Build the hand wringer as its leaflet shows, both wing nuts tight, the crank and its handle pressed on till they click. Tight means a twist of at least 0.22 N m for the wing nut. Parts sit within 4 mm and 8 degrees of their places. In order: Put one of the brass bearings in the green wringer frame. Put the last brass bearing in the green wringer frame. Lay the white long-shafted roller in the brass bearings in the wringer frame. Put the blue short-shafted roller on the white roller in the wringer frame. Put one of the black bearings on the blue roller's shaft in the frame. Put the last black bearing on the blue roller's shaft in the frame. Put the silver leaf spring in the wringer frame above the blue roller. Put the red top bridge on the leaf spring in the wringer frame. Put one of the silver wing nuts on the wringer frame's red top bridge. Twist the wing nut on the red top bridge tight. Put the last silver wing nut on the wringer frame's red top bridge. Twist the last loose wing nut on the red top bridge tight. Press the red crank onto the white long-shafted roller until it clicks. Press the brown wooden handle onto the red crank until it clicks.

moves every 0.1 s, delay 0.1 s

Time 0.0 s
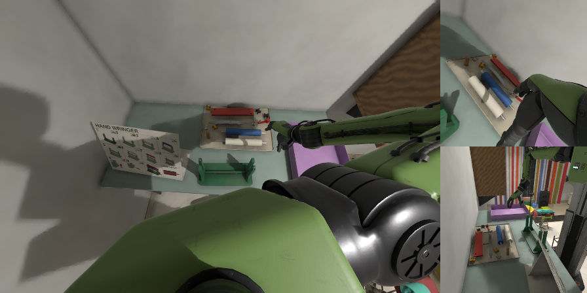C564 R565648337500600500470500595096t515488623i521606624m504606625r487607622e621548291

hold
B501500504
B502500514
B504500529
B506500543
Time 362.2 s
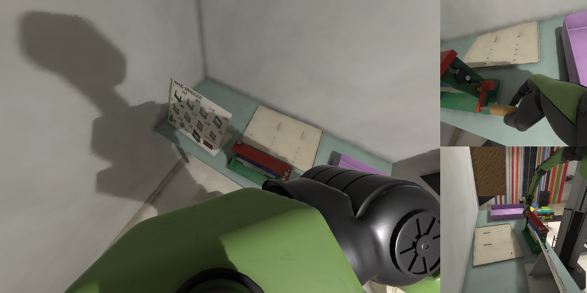C564 R599689277424564509545543578008t519531624i519561625m507545563r490543556e615582228

R497500502
R496499502
R494499503
hold
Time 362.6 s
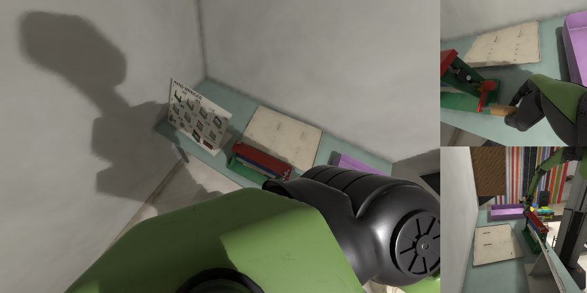C564 R598689277424564509545543578007t517531624i519561625m507545563r490543556e614582228

R499499500500500500500t504521493
hold
hold
hold
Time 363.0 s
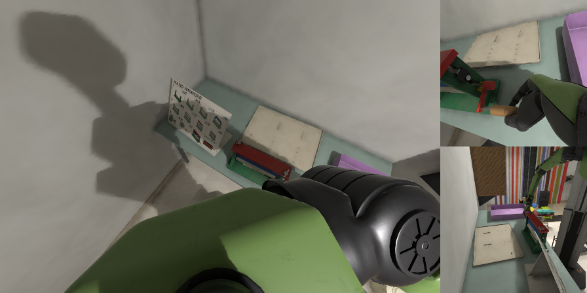C564 R598689277424564509545543578008t517531624i519561625m507545563r490543556e615582228

hold
hold
R499499501501500500500
R498499501501499501500
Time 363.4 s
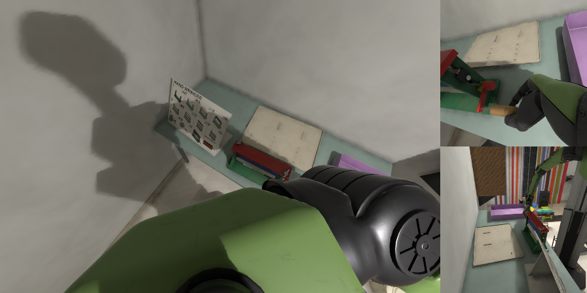C564 R598689277424564509545543578008t517531624i519561625m507545563r490543556e614582228

R497499501502499501500
R496499502t504522493
R494499503
R494499504500500500500
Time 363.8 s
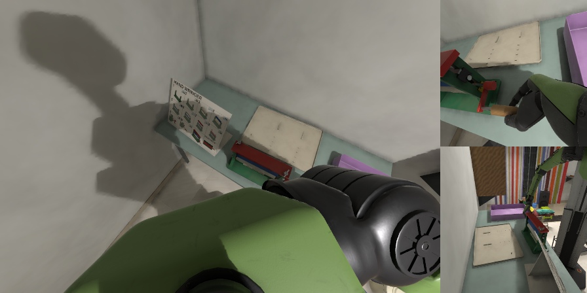C564 R598689277423563509544542579007t517531624i519561625m507545563r490543556e614582228

hold
hold
R497498501t506522492
R500498500
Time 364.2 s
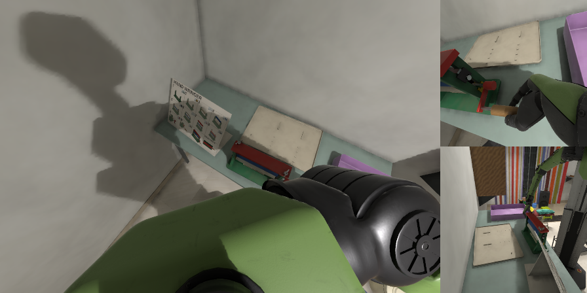C564 R598689278424564509545542579007t516531624i519561625m507545563r490543556e614582228

R502499499
R503500498
R503500498
R503500498
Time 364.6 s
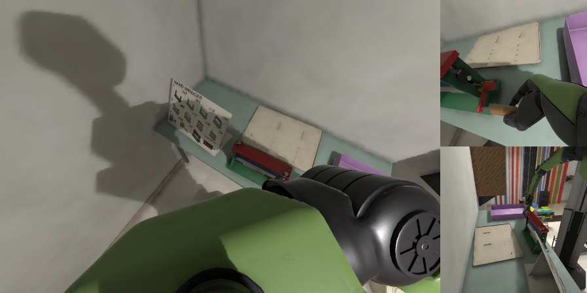C564 R599688277423563509544542579007t520531624i519561625m507545563r490543556e614582228

hold
hold
Rt500521492
hold
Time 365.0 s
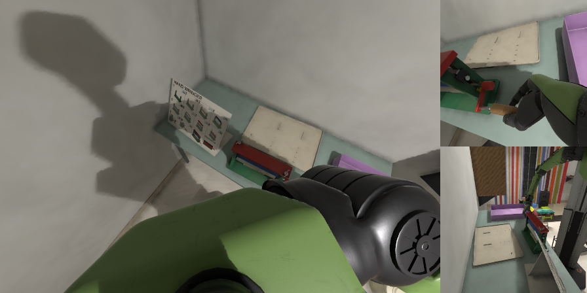C564 R600688276423563509544542579007t521531624i519561625m507545563r490543556e614582228

R500500501499500499500
R499498502496498495500
R497497502493496492500
R497497501495497494500
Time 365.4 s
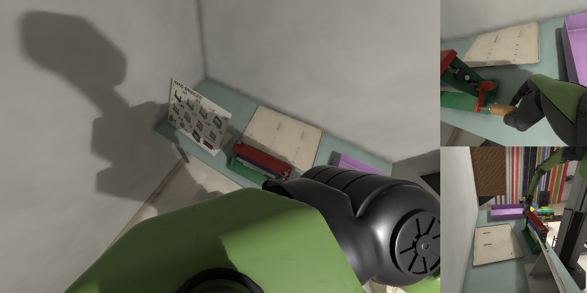C564 R600688277425566506544543579007t520531624i519561625m507545563r490543556e616580229

R497499501
hold
R500500500500500500500
R500500500
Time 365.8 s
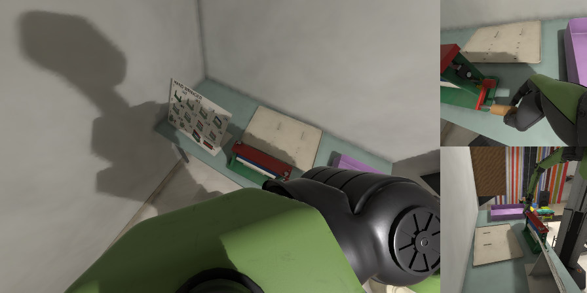C564 R599688277429570501545544578007t520531624i519561625m507545563r490543556e618577230

R498500501
R497499502
R496499502
R495500502
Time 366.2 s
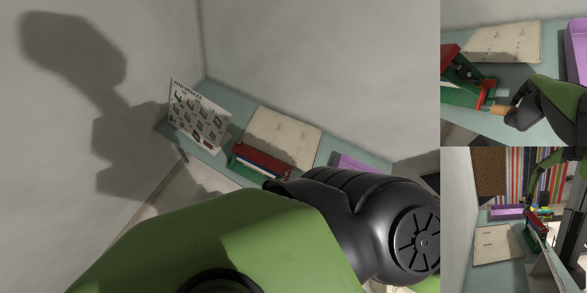C564 R598688277429570501545544578007t519531624i519561625m507545563r490543556e618577230

R493499503
hold
R500499500500500500500
hold
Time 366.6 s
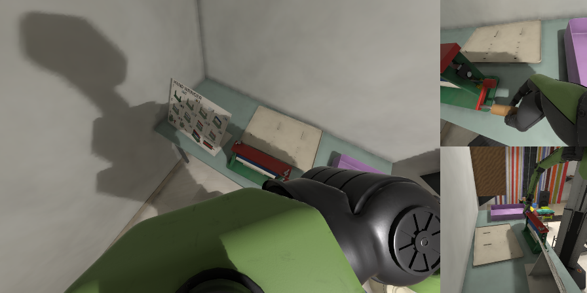C564 R598688277429571501545544577007t518531624i519562625m507545563r490543556e617577231

hold
hold
hold
hold
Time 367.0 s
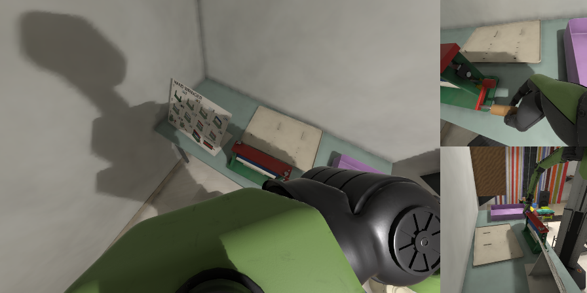C564 R598688277429571501545544577007t518531624i519561625m507545563r490543556e618577230

R498499501501499500500
hold
hold
hold
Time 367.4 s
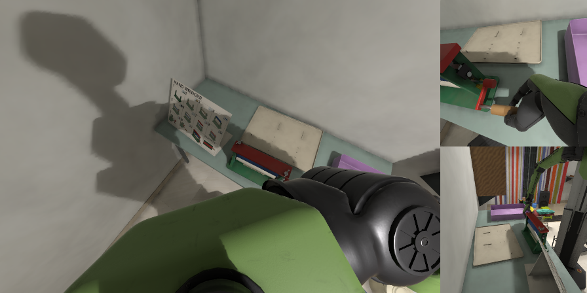C564 R598688277429571501545544578007t518531624i519561625m507545563r490543556e617577230

R499500500
hold
R499499499
R501499499
R500499500
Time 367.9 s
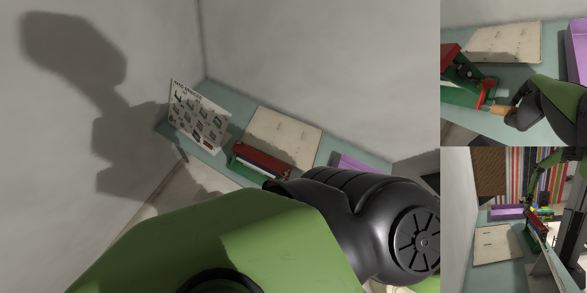C564 R598688277429570501544544578007t519531624i519561625m507545563r490543556e617577230

R501499500500500500500
R502499500
R502500501
R500500501
